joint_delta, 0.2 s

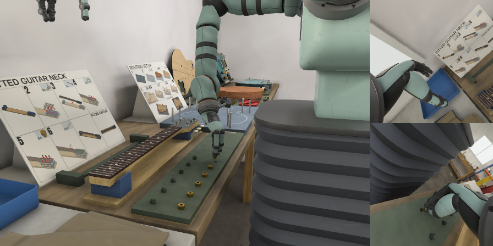R joints 94 29 -138 106 21 15 29, 278 -70 33, 1 0 -100, -49 87 0, 0, tips 11 35 103, 18 42 104, 3 48 105. L joints 77 75 -54 110 101 -94 82, 501 255 389, 0 0 -100, -100 0 0, 70, tips 12 2 105, 18 -80 105, 3 -81 105. Torso joints 386. Base. Camera 77 774 329, 32 -92 -24, -94 -33 0

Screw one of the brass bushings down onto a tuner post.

R511505499510501503502500t504520489i499491496m501488494 L500500500501500500500500t500500500i500500500m500500500 B500500500
